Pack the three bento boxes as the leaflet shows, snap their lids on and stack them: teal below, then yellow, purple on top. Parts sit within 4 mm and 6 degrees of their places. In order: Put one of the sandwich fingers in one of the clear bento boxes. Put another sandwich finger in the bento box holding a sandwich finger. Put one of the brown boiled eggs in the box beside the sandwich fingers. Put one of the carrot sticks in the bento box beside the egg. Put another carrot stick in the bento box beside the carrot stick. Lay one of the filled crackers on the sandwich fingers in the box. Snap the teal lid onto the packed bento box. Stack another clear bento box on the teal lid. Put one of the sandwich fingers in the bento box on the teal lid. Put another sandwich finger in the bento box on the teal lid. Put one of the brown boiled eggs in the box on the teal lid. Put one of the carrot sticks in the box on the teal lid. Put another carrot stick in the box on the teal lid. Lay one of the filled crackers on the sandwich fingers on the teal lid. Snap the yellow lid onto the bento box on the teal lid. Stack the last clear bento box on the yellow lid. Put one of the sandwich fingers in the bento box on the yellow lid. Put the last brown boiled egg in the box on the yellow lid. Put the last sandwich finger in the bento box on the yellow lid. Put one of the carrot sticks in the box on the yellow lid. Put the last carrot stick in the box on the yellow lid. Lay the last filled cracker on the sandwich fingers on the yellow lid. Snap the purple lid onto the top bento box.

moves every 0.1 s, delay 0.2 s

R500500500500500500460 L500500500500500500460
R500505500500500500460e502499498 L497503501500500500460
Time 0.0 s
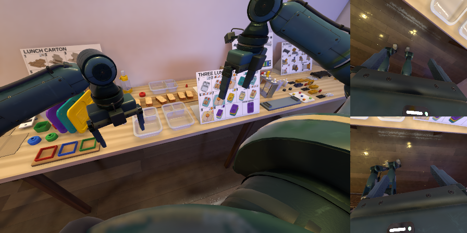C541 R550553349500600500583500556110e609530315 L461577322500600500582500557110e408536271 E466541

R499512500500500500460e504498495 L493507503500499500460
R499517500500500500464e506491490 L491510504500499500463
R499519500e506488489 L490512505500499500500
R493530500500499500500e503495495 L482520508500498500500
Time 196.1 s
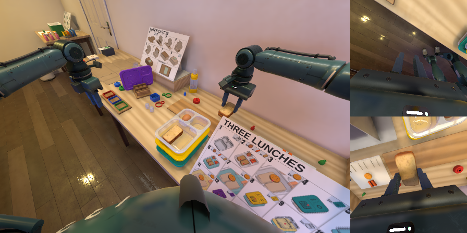C544 R555588361500600501430499572045e600528300 L411587367501600499588499453026e386538296 E506545

R448487472 L443497513501495501500
R448488472499498500500 L456505510501496501500
R449488472 L472510508
R449493472500498501500e475493510 L487508505500499501500
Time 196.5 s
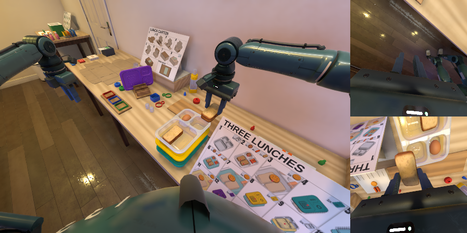C544 R533582348501600500428500570045e593525303 L387586372501600499591499460026e387537297 E506545

R449501473500498501500e470495511 L495503503
R459520479500498500500e474506510
R473538487e482519508
R486539494e490520505
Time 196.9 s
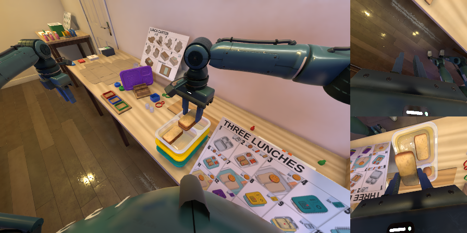C544 R512583337501600501426500568045e581524308 L383589373500600499592500460026e389538299 E506545

R496529498e497514502
R500515499
R500506499
hold
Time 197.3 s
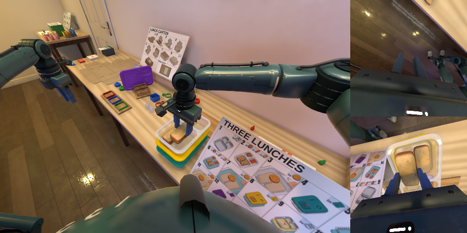C544 R508596335500600501426500567045e578531309 L383589373500600499592500460026e389538299 E506545

hold
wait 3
R502508500
R504516500
R503521499
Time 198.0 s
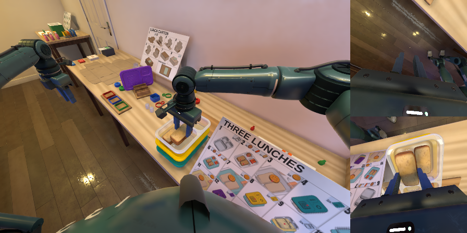C544 R508597335500600501426500567045e578532309 L383589373500600499592500460026e389538299 E506545

R501521499
R500515500
R499509501
R499506500
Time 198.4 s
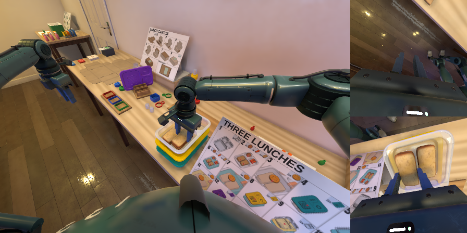C544 R509606335500600500426500567045e579536309 L383589373500600499592500460026e389538299 E506545

hold
hold
hold
R500500500500500500514
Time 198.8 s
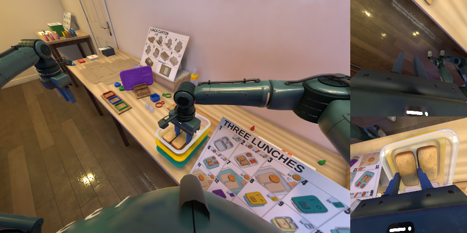C544 R509608335500600501426500567045e578537309 L383589373500600499592500460026e389538299 E506545

R500500500500500500505
hold
hold
hold
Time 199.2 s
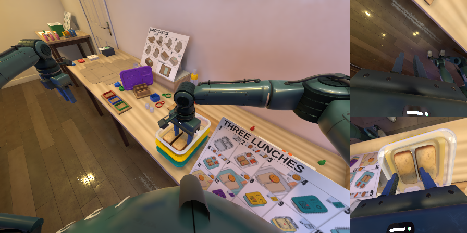C544 R509608335500600501426500567050e578537309 L383589373500600499592500460026e389538299 E506545

hold
R500497500
R501492500
R500482500
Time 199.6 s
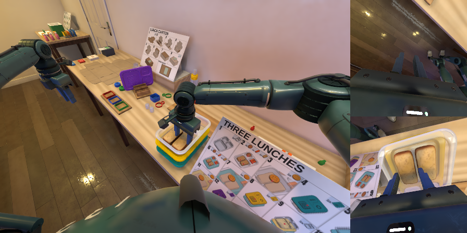C544 R509608335500600501426500567050e578537309 L383589373500600499592500460026e389538299 E506545

R500469500e502480499
R499455500
R499444500
R500438500500500500470
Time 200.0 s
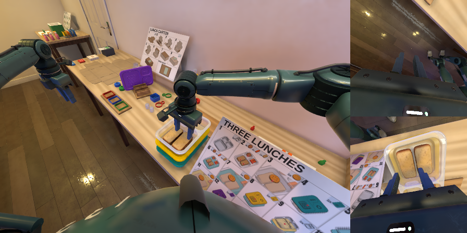C544 R509594335500600501426500567050e579529309 L383589373500600499592500460026e389538299 E506545

R500436499e498467495
R502436499e499467493
R505438499e499470492
R519453499e511479490
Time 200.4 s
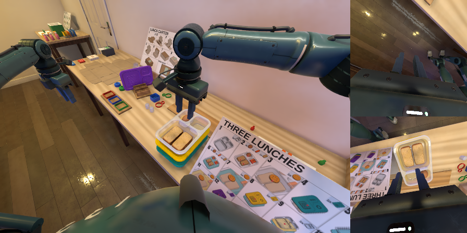C544 R509566335500600501426499567027e579516307 L383589373500600499592500460026e389538299 E506545

R540478500e531493487
R554504500499501500500e545507484
R559521499e549516481
R556530499e547521479
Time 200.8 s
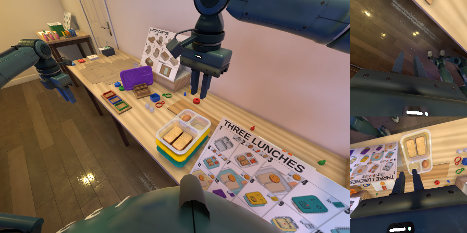C544 R525555334500600501427499568020e591512301 L383589373500600499592500460026e389538299 E506545

R554532499500501500500e542521477
R554533499e539520474
R556534499e537521471
R557534498e534518468
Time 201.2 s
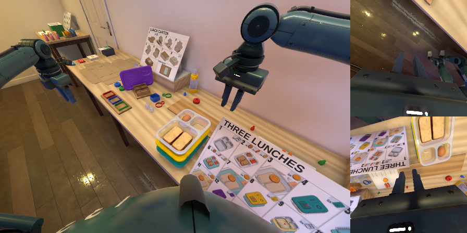C544 R549568334500600501427499569020e610521290 L383589373500600499592500460026e389538299 E506545

R556532497500501499500
R555530496
R555531497500501500500
R555530498
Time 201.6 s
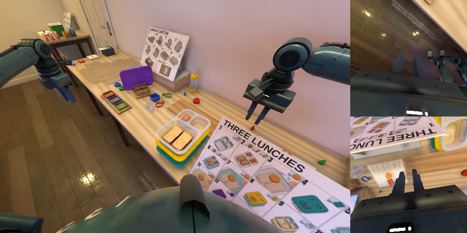C544 R574582333500600501428500569020e624529276 L383588373500600499592500460026e389538299 E506545

R556530499
R557531499500501499500
R554531499e509507481
R553531499500501500500e506504485
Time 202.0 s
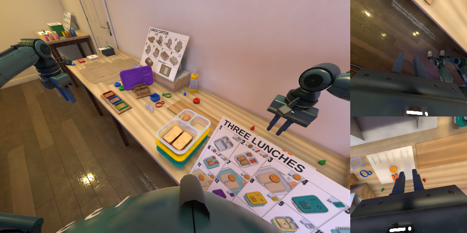C544 R599596332500600500429500570020e631535264 L383588373500600499592500460026e389538299 E506545

R552530498
R551533498
R548538499
R537537500501501499500
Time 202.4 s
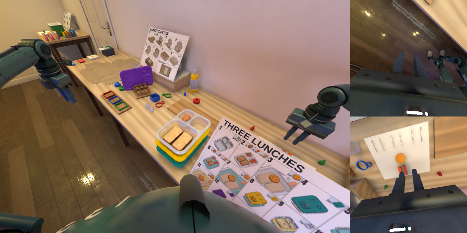C544 R622611331499600500429500571020e632538259 L383589373500600499592500460026e389538299 E506545

R520532500
R507523501
R502512501
hold
